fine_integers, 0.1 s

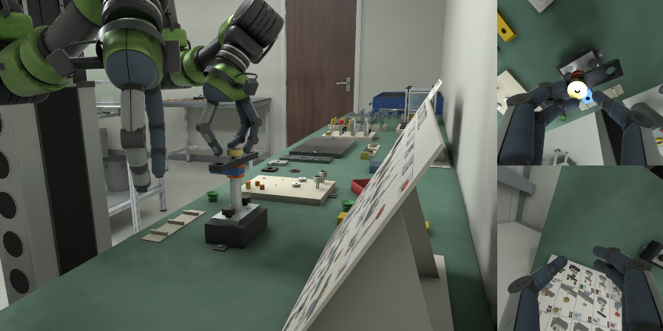R 440 -348 213, 0 0 -100, -50 87 0, 38, tips 0 -28 145, 12 27 147, -12 27 147. L 383 -17 176, 1 3 -100, -59 -81 -3, 27, tips 0 27 144, 12 -28 146, -12 -7 139. Base. Camera 711 -693 313, -39 89 -23, 92 39 -3
43983,-34764,21345,-8114,30301,0,3788,0,-2795,14528,1151,2713,14664,-1151,2692,14656,38346,-1660,17608,-29545,9649,32,2729,0,2658,14384,1151,-2820,14614,-1152,-741,13937,0,0,0

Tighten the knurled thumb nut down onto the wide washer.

44088,-34800,21270,-8120,30324,15,3791,0,-2820,14584,1152,2673,14627,-1151,2678,14660,39053,-1871,17622,-29612,9521,-141,4714,0,2797,14506,1151,-2844,14606,-1152,-4617,14690,-3,10,3
